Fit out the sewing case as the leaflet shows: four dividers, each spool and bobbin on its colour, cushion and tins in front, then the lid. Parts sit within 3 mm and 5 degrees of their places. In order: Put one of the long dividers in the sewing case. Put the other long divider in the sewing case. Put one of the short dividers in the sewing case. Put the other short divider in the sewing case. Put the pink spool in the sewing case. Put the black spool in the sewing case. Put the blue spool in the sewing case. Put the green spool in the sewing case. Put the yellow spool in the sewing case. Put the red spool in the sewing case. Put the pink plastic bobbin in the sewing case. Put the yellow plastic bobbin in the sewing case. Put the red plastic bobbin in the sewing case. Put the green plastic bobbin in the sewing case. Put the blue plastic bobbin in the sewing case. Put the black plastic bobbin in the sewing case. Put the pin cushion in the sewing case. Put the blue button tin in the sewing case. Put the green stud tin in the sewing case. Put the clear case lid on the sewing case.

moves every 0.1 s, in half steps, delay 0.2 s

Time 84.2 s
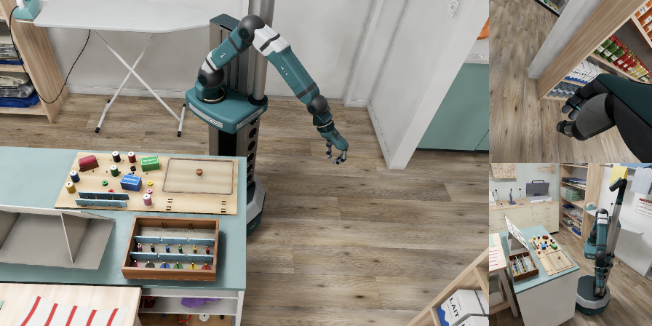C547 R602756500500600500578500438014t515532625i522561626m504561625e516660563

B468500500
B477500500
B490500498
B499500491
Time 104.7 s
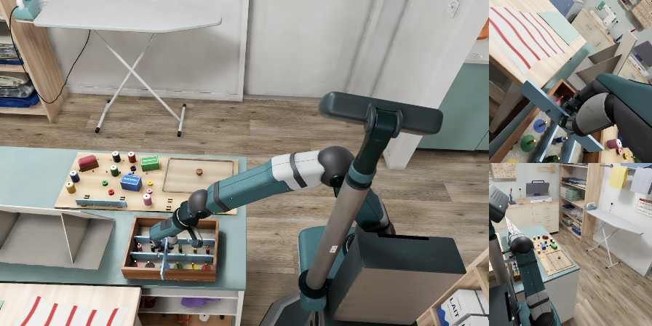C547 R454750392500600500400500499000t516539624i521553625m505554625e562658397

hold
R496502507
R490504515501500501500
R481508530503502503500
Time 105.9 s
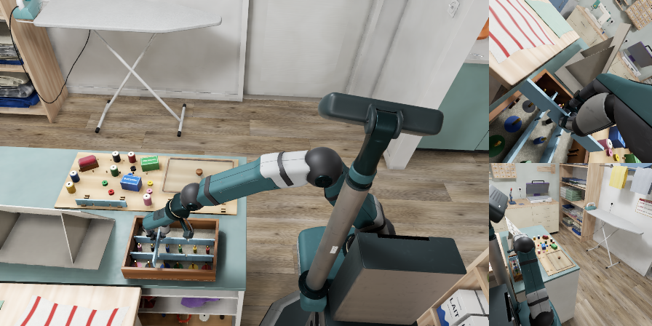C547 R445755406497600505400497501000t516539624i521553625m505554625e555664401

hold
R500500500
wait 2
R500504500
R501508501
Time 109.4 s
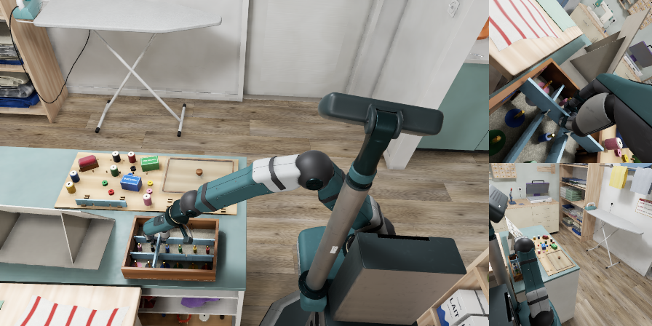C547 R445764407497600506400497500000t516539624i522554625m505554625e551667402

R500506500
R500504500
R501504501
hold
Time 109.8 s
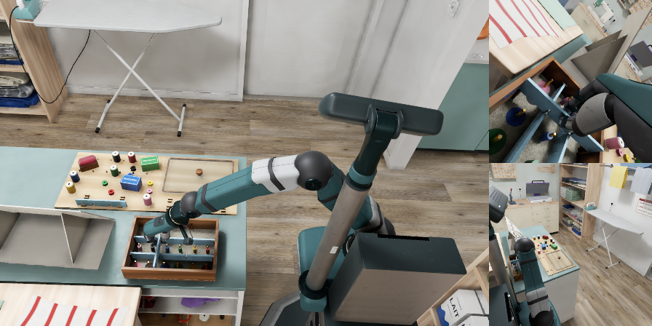C547 R445765407497600506400497500000t516539624i522554625m505554625e551667402

hold
hold
R500502500
R500504500t501517494m500493496
R500506500
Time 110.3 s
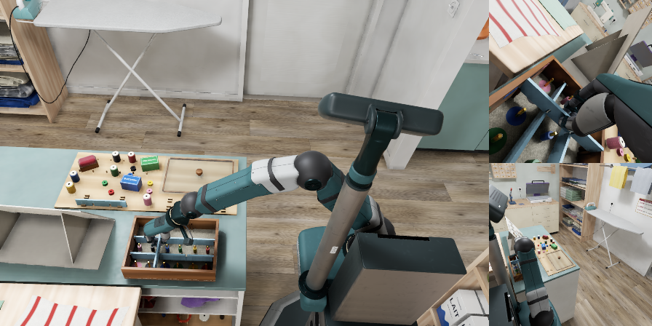C547 R445766407497600506400497500000t516539624i522554625m505554625e551668402

R500506500
R500508500
R500508500
R501508501
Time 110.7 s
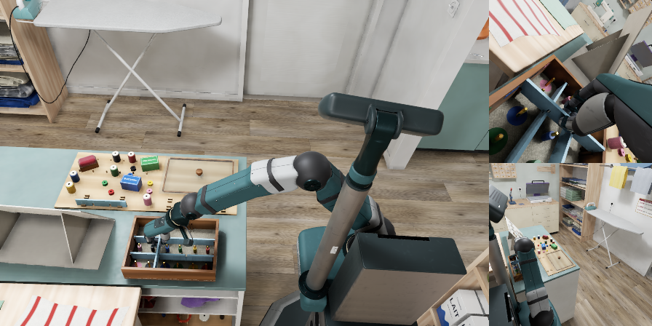C547 R445767407497600506400497500000t516539624i522553625m505554625e550668402

R501508501
R501506499
R500506500
hold
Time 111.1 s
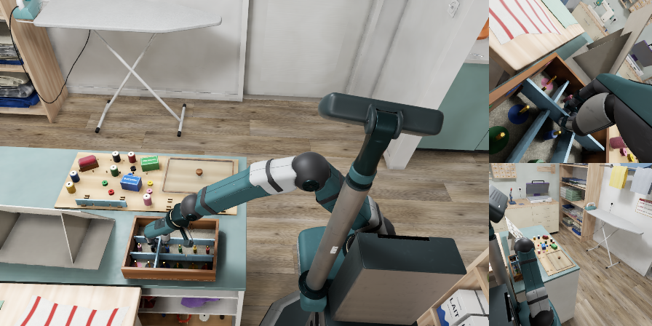C547 R445769407497600506400497500000t516539624i522553625m505554625e550669402

hold
hold
R500502500
R499504499
R500506497
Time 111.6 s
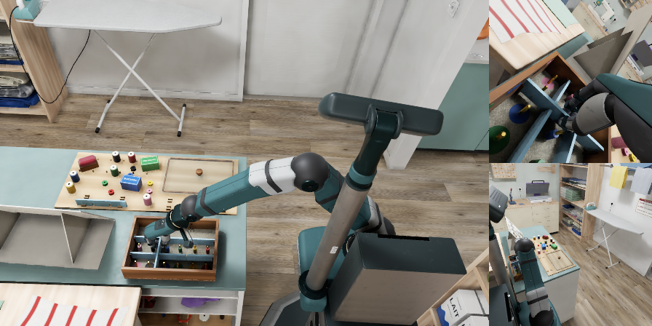C547 R445769407497600506400497500000t516539624i522553625m505554625e549669402

R501508499
R501510499
R501510499
R500512497
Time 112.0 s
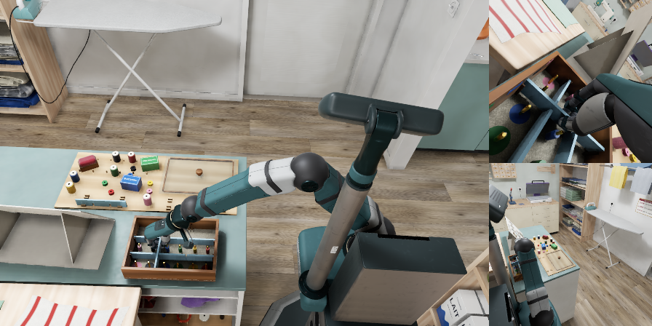C547 R445770407496600506400496500000t516539624i522553625m505553625e549669402

R499514496
R500516497
R499518499
hold
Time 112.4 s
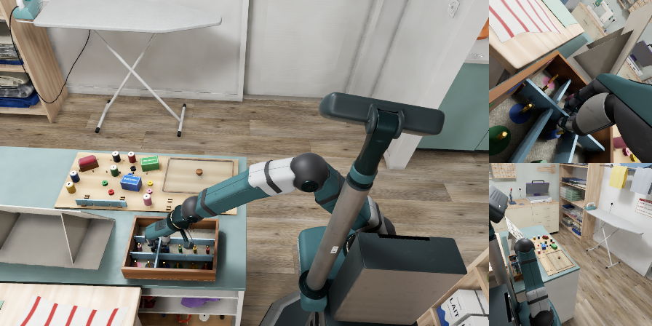C547 R445770407495600506400495500000t516539624i522553625m505553624e549670402

hold
R500512497
R501506499
R500502500
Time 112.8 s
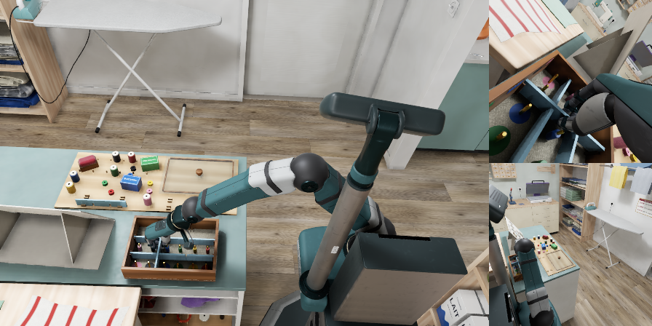C547 R445770407495600506400495500000t516539624i522553625m505553624e549670402

R500498500
hold
hold
hold
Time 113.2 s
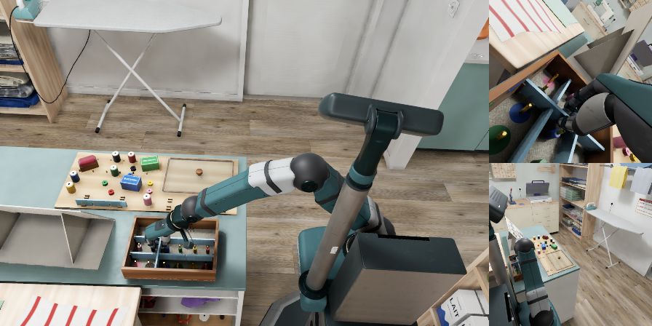C547 R445770407496600506400496500000t516539624i522553625m505553624e549669402

Rt501509497i499495498m500497499
R500500500t500499500i500499500m500499500
Rt500498500i500502500m500502500
Rt500496500i500504500m500504500
Rm500504500
hold
Rt500497500m500503500
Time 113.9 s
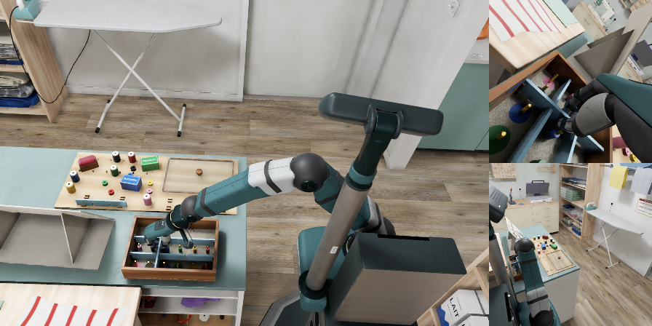C547 R445770407497600506400497500005t516536624i522556625m505556625e549669402

R501500499
Rm500501500
Rt500496501
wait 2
R501494499t499495501
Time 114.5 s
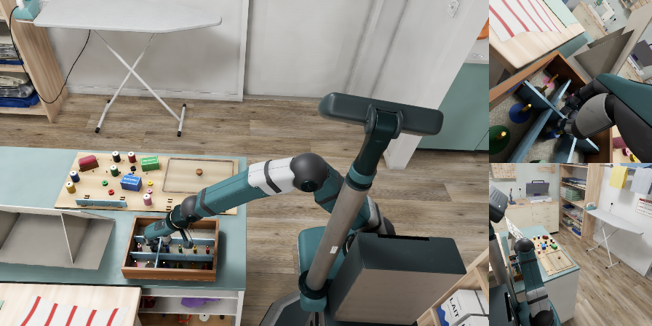C547 R445770407497600506400497500008t516535624i522558625m505558625e549669402

R501490499m501500500
R501484499
R503482500m500499500
R501482501
R500486500t500501500i500501500m499500500
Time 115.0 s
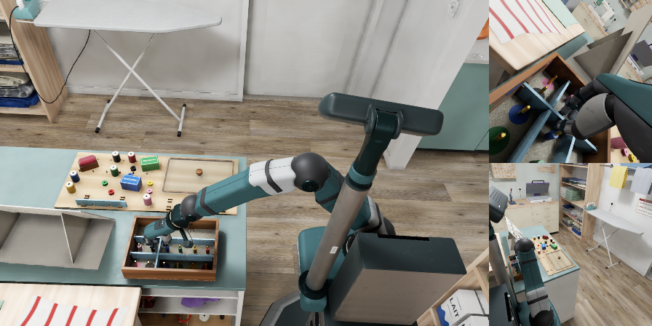C547 R445768407497600506400497500011t516532625i522558625m506559625e550668402

Rt500502500m499501500
R500496500i499502500
Rm499501500
hold
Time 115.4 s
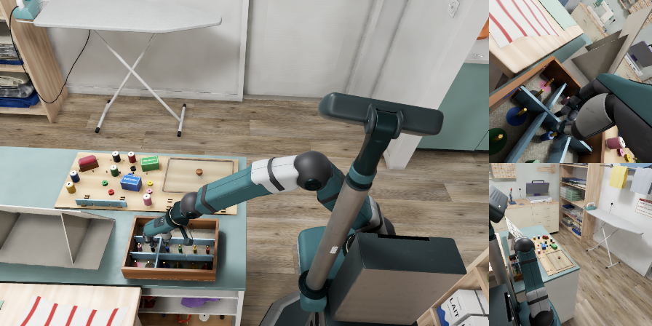C547 R445766407497600506400497500011t516532625i522558625m505558625e551668402

Rt500501499
R500494500
R500484497m500501501
R501468496
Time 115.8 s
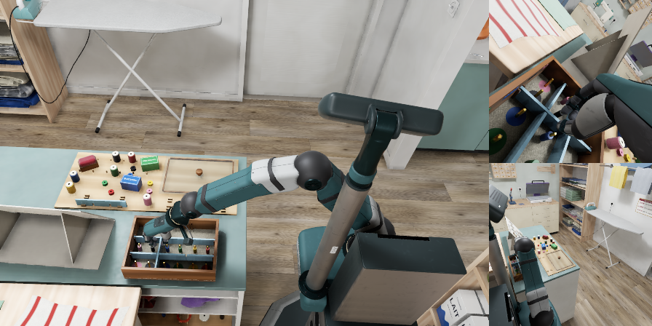C547 R445765407497600506400497500011t516534624i521560625m504559625e551667402

R500456492t499499500i500501500
R503458480496502499500m500501500
R506472466494502497500
R507484462493502496500
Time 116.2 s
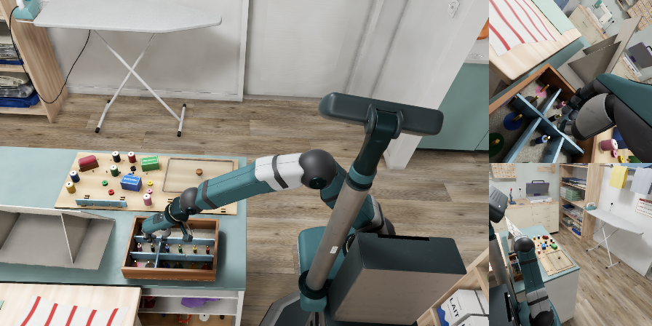C547 R445758405497600505400497500012t515533624i521560625m504560626e554665401

R506494463493502496500
R503496472
R503498480497500497500
hold
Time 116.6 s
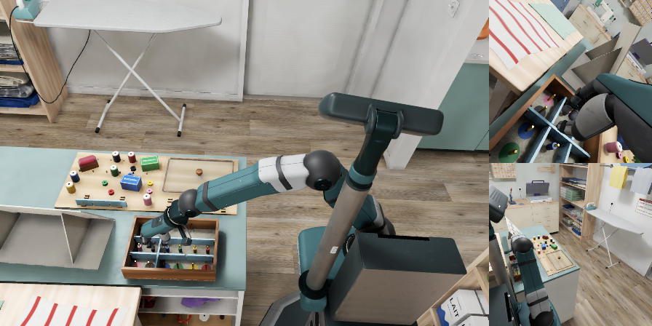C547 R446755398499600501400499502013t515533624i521561625m504561625e555664399

hold
hold
B502500499
B507500499
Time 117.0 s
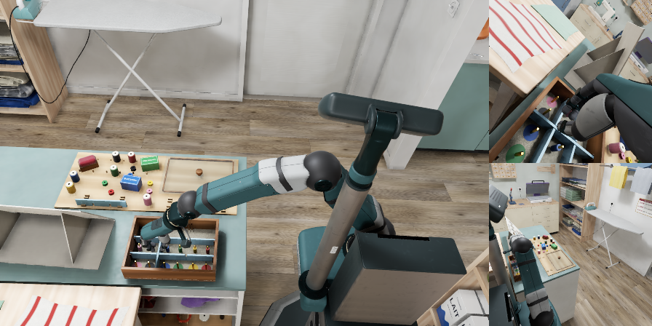C547 R447755396500600500400500502013t515533624i521561625m504561625e555664398

R500498500 B514500500
B523500501
B531500501
R501500501 B538500500
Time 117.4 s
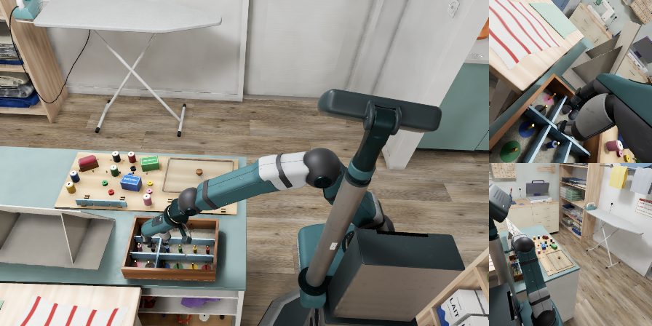C547 R447755402500600500400500502013t515533624i521561625m504561625e555664404

B544500500
B551500501
B557500501
B562500500
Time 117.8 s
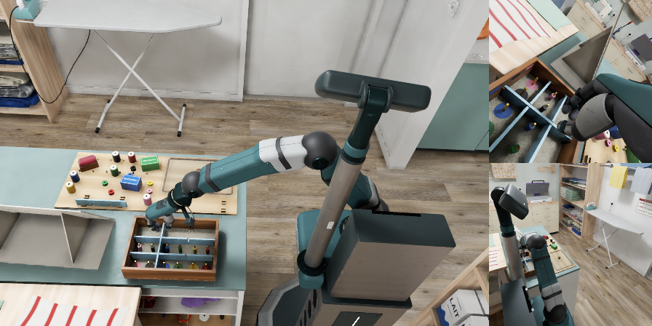C547 R448755419500600500400500502013t515533624i521561625m504561625e556664422

B566500500
B570500500
B573500500
B574500500
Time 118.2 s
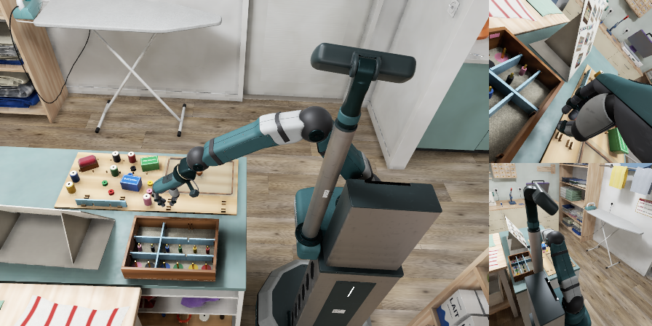C547 R449755446500600500400500502013t515533624i521561625m504561625e557664449

B575500501
B575500501
B575500500
B573500500
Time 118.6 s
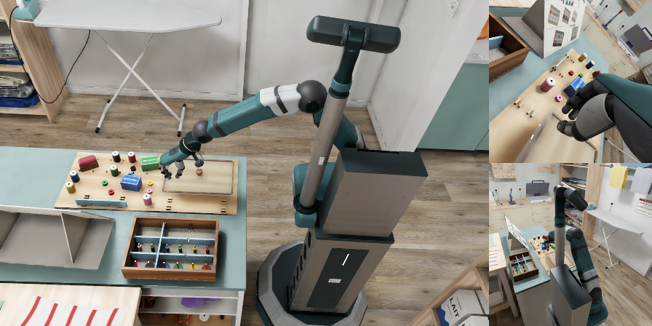C547 R450755477500600500400500502013t515533624i521561625m504561625e559664480

B570500500
B566500500
B562500500
B558500500
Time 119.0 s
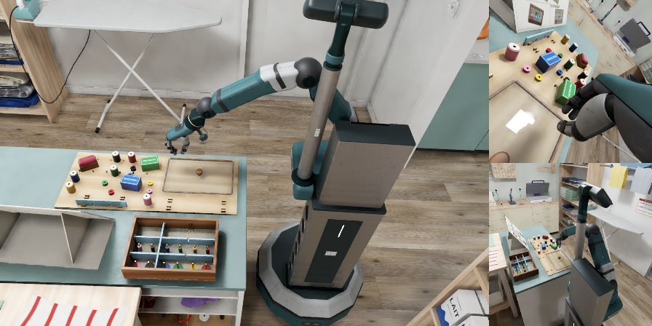C547 R452755507500600500400500502013t515533624i521561625m504561625e560664509

B552500500
B545500500
B538500501
B532500501
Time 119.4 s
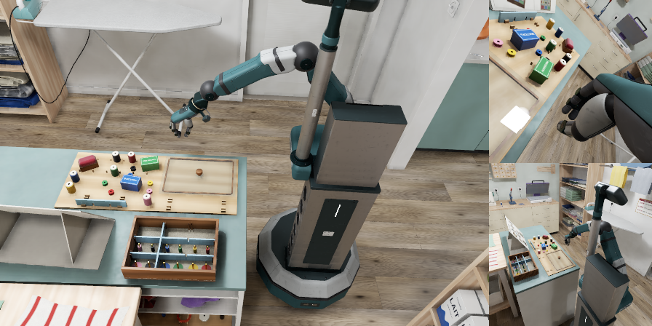C547 R452755529500600500400500502013t515533624i521561625m504561625e561664531

B524500500
B516500500
B508500500
B503500502
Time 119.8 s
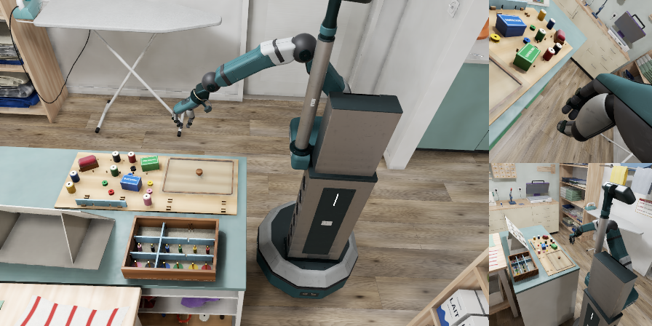C547 R453755539500600500400500501013t515533624i521561625m504561625e561664541

B504500506
B508500514
B512500521
R500500500 B515501529
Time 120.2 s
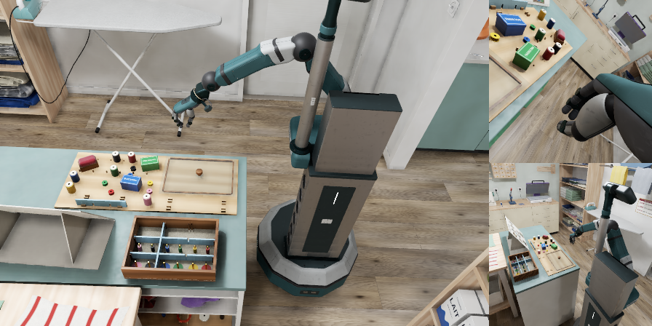C547 R453755538500600500400500500013t515533624i521561625m504561625e561664543

B519501535
B523501541
B527501546
R500500500 B530502553
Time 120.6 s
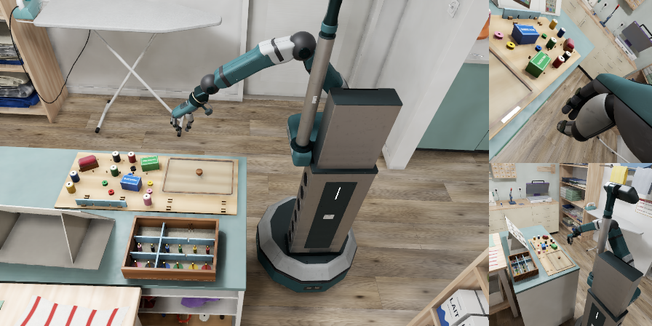C547 R452755530500600500401500490013t515533624i521561625m504561625e559664545

R500500497 B533502559
B535502563
B538503567
B541503573
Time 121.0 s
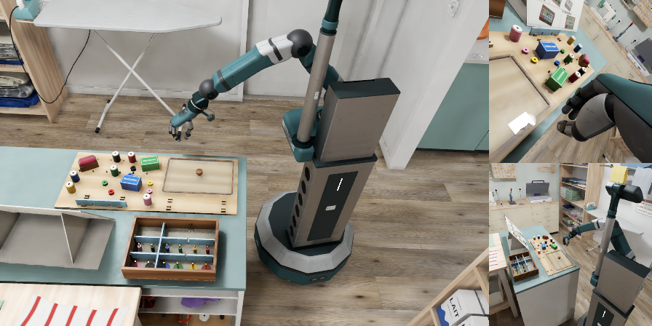C547 R453755516500600500404500473013t515533624i521561625m504561625e556664549

R501500499 B543503576
B545503578
B546504582
B547504585
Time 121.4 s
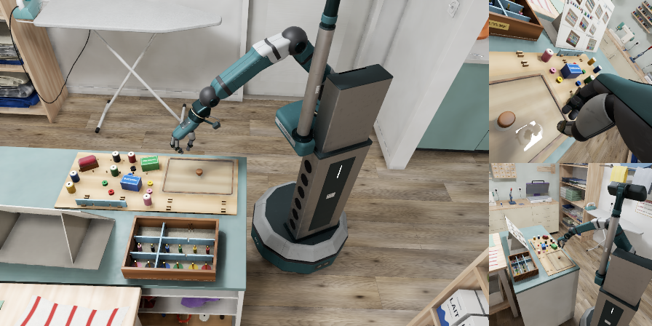C547 R458755499500600500412500453013t515533624i521561625m504561625e552664553

B548504586
B550504586
R500500500 B550504588
B550505588
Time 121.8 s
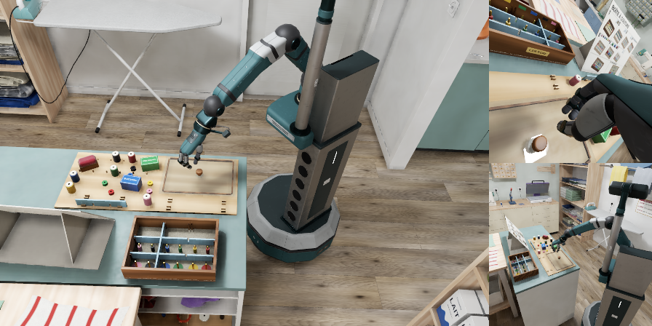C547 R468755481500600500426500433013t515533624i521561625m504561625e545664557

B549505588
B549504585
B548504583
B547504583
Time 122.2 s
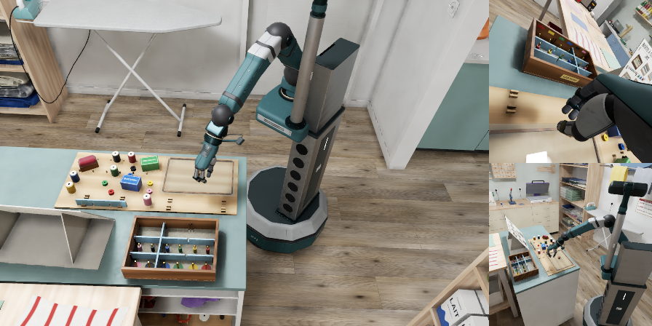C547 R483755466500600500446500416013t515533624i521561625m504561625e538664559

B545504581
B543504576
B541504573
B539504568
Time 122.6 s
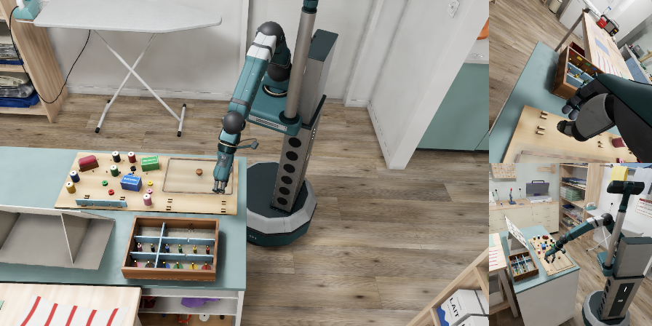C547 R500755456500600500467500405013t515533624i521561625m504561625e531664559

B536503563
B534503557
R500498500 B531503552
B528502547
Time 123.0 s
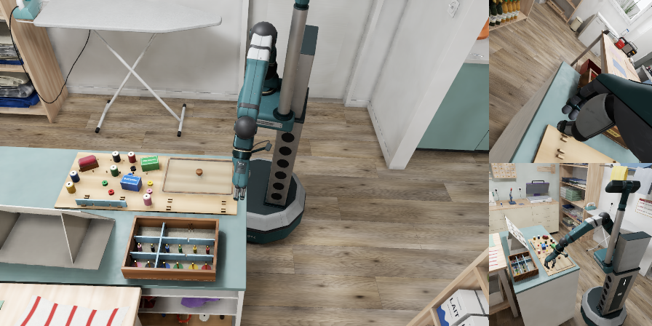C547 R515755450500600500486500401013t515533624i521561625m504561625e526664558

R500500500 B524502539
R500500500 B520502533
B516501527
R500500500 B513501521
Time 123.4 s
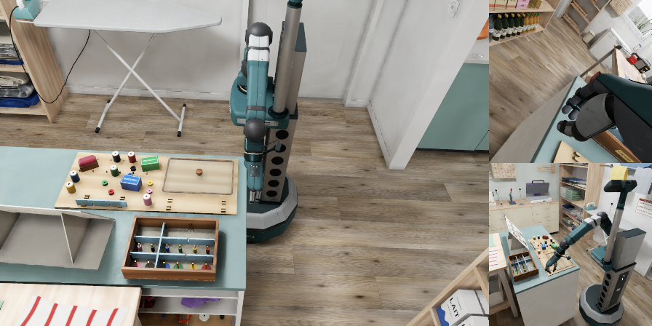C547 R525755448500600500499500400013t515533624i521561625m504561625e522664557

B510501515
R499500501 B506501510
hold
B505501502
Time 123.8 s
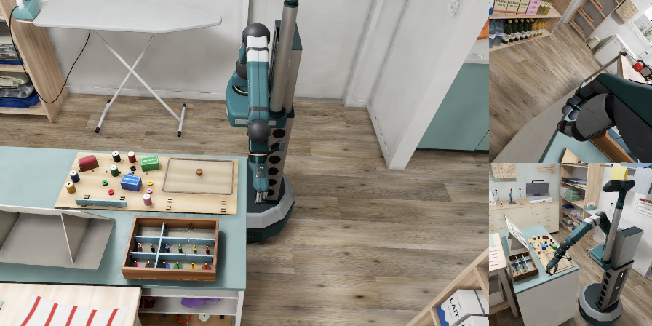C547 R528755448500600500504500400013t515533624i521561625m504561625e520664556

B512501502
B521501500
B528501495
B536500491
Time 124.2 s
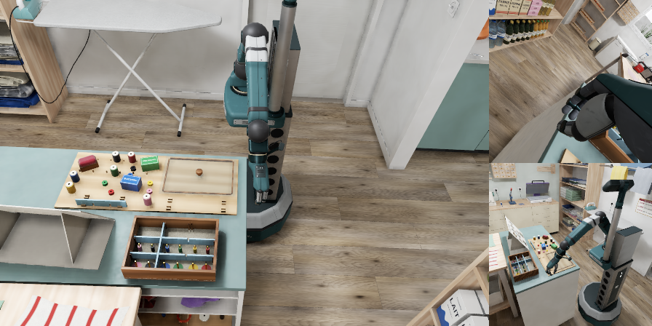C547 R526755448500600500506500400013t515533624i521561625m504561625e516664556

B544500489
B551500489
B556499490
B561499490
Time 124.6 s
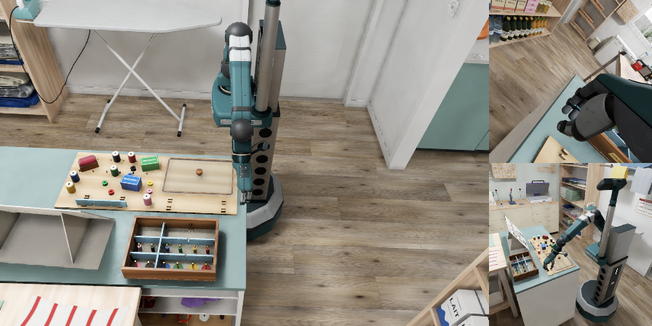C547 R509755447500600500506500400013t515533624i521561625m504561625e499664555

B566498491
B569498492
B572498494
B574498496
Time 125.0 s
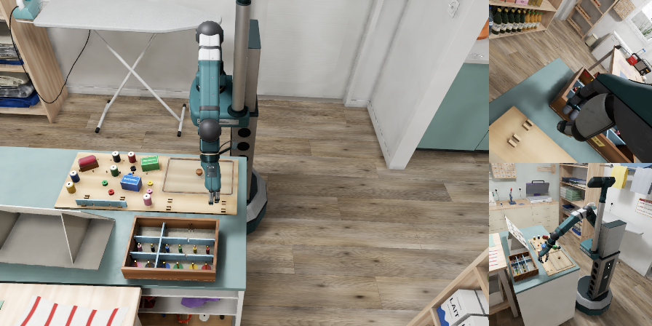C547 R480755447500600500504500400013t515533624i521561625m504561625e471664554

B575498497
B575498498
B574498500
B572498500
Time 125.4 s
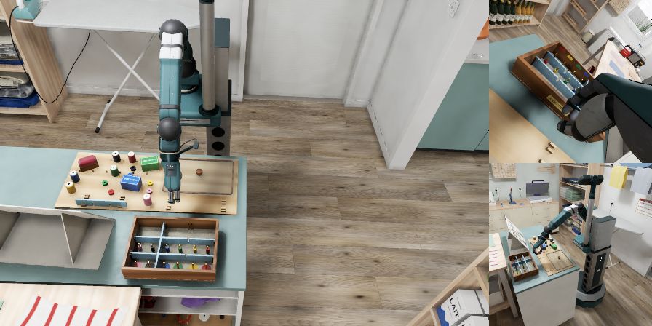C547 R447755446500600500504500400013t515533624i521561625m504561625e440664554

B570499502
B566499502
B561499502
B556499501
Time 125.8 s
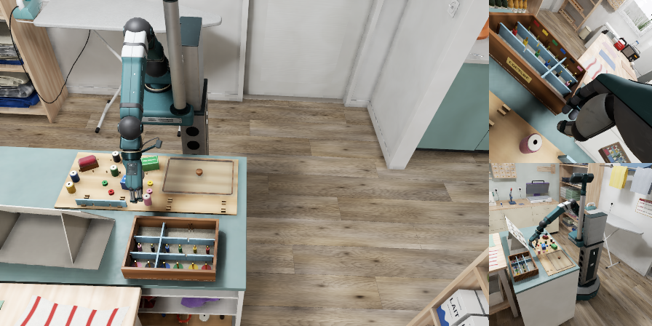C547 R418755446500600500503500400013t515533624i521561625m504561625e411664554

B550499502
B544499502
B537499502
B529499502
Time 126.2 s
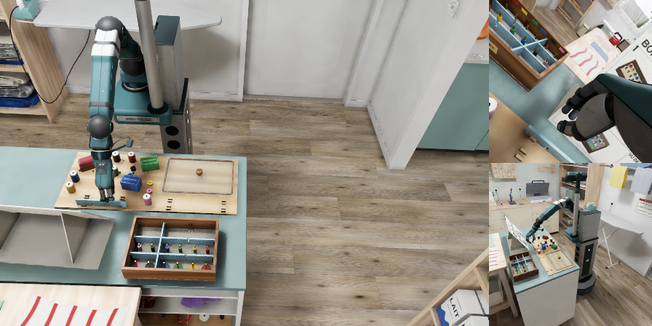C547 R396755446500600500503500400013t515533624i521561625m504561625e389664554

B521499502
B513499502
hold
hold
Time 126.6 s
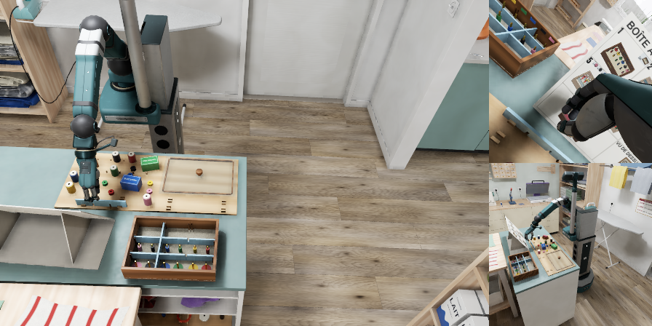C547 R387755446500600500503500400013t515533624i521561625m504561625e380664554

hold
hold
hold
hold
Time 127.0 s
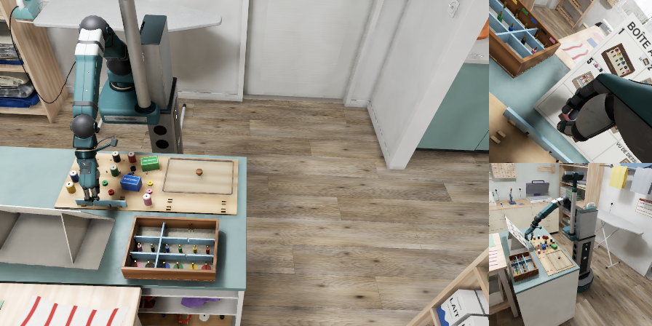C547 R388755446500600500504500400013t515533624i521561625m504561625e380664554

hold
hold
R499506504 B500500500
R499516510
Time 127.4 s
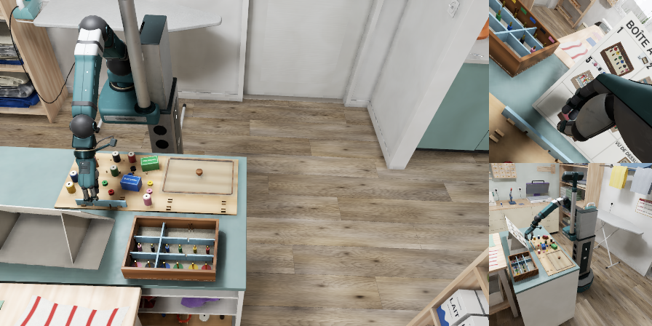C547 R387755446500600500503500400013t515533624i521561625m504561625e380664554

R498528518
R497540525
R497546525
R497548520
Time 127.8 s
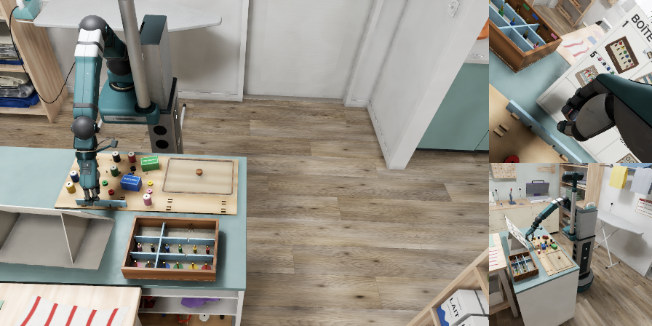C547 R387761449500600500503500400013t515533624i521561625m504561625e379664554

R500544511
R501538504
R501528501
R500518500
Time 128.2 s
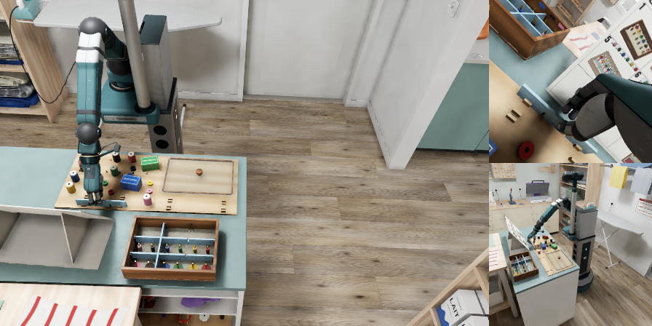C547 R387770452500600500503500400013t515533624i521561625m504561625e380665552

hold
R500502500
hold
hold
